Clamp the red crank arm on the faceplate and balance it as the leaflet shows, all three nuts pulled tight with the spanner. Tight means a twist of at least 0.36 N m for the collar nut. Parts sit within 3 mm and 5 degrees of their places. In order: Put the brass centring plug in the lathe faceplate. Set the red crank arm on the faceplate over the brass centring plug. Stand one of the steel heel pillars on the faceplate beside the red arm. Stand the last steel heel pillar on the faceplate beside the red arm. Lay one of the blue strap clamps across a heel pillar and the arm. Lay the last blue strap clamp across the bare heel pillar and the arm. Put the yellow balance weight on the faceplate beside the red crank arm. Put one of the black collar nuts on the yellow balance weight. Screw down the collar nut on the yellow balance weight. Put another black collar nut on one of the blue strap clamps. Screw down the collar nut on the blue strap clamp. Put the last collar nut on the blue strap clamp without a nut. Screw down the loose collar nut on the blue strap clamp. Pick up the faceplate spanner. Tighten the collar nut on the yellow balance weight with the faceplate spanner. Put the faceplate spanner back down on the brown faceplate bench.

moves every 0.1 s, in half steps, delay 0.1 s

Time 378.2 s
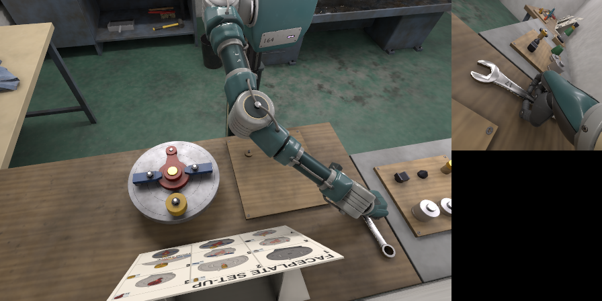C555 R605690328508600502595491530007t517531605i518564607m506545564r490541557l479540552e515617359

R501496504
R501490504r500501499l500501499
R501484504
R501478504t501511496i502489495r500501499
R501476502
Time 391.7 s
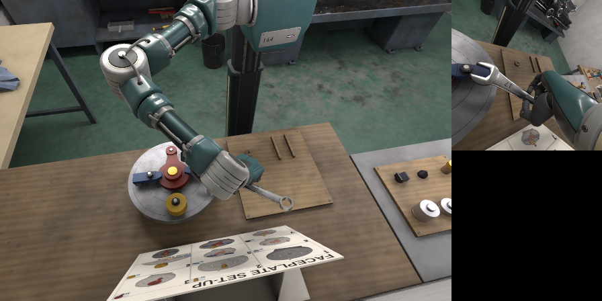C555 R510656332503600495548503588007t517532607i518564608m506545563r490543556l478542551e445594368

R478470499500518500500
R466476496500528500500
R458482496498532500500e462490530
R458488496498532500500e464490531
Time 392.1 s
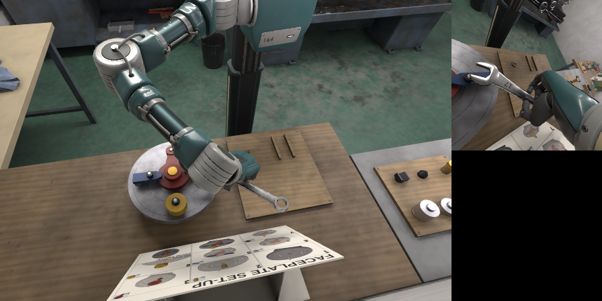C555 R504651331502600494560503580007t516532607i518564608m506545563r490543556l478542551e438592373

R458490496500532500500
R458490494500532500500
R458490494498532500500t501512493
R460492495498530500500
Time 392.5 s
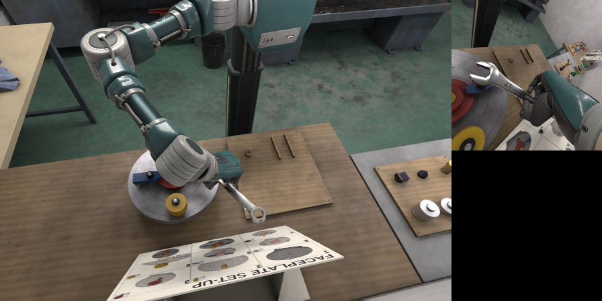C555 R496649329501600493576503565007t516532607i518564608m506545563r490543556l478542551e432592379

R476494498500518500500
R493496503500506500500
hold
hold
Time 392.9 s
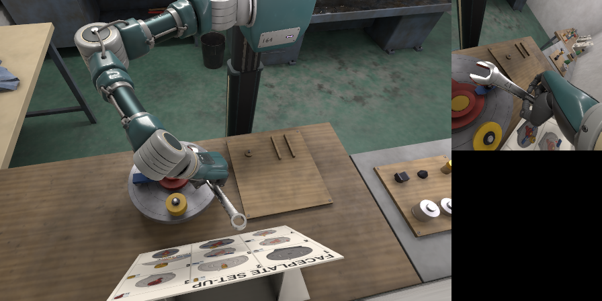C555 R490649328501600493585503553007t516532607i518564608m506545563r490543556l478542551e428592383

R484494498500514500500
R465492494500528500500
R455490491498532500500
R460490488498532500500
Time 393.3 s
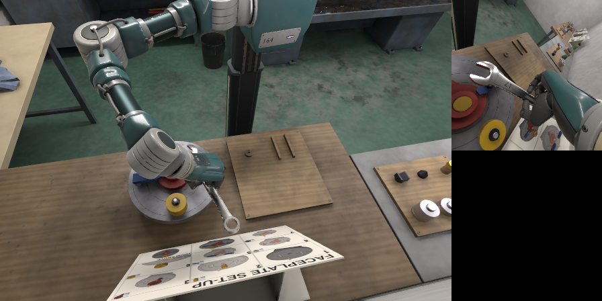C555 R485648327500600493591503542007t516532607i518564608m506545563r490543556l478542551e425592388

R462490487498532500500
R462492485498532500500
R461492483500532500500
R461490481500532502500
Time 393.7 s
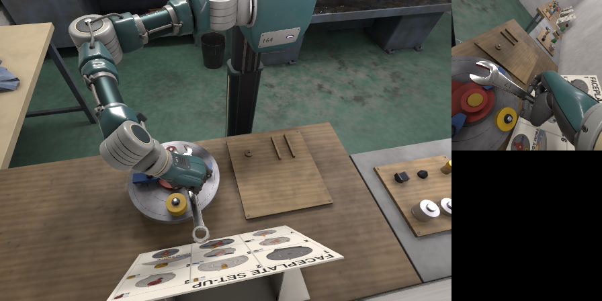C555 R477647324499600492598503521007t516532607i518564608m506545563r490543556l478542551e422592392

R462490479498532501500
R462490477498532500500
R463490475498534500500
R463490473498532501500
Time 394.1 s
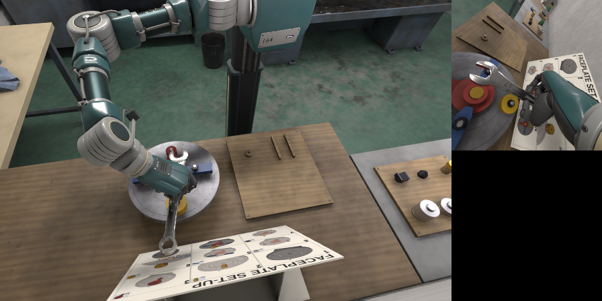C555 R468646318497600492600503497007t516532607i518564608m506545563r490543556l478542551e420592396

R464490471500532502500
R464490469500532500500
R465488467498532500500
R467488467498532501500
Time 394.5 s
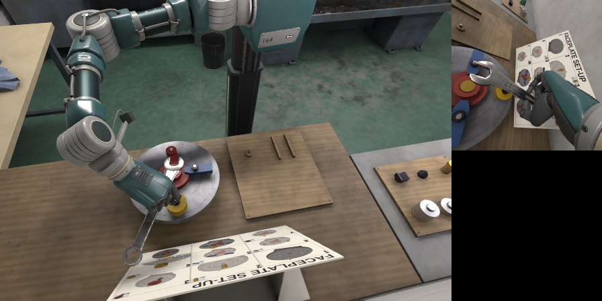C555 R460644311495600493596503473007t516532607i518564608m506545563r490543556l478542551e419591397

R467490467498532501500
R467494466498532501500
R465500465500532502500
R467508466500532500500
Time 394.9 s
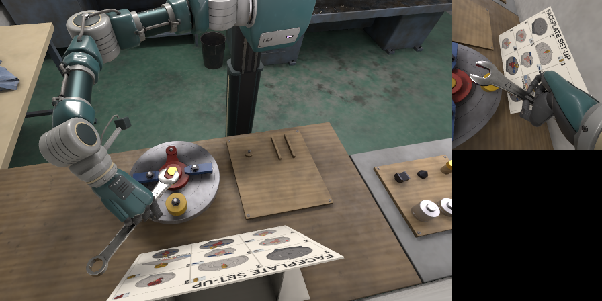C555 R452643303493600494587504450007t516532607i518564608m506545563r490543556l478542551e420591396

R468522470498530501500
R473532475498524501500
R483540486498516501500
R492542492498510500500
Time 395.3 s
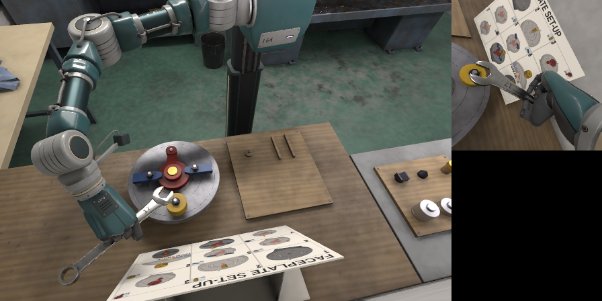C555 R444649295491600496573504432007t516532607i518564608m506545563r490543556l478542551e422593393

R498536500i502490496e504498491
R500524502500502502500
R501508502
hold
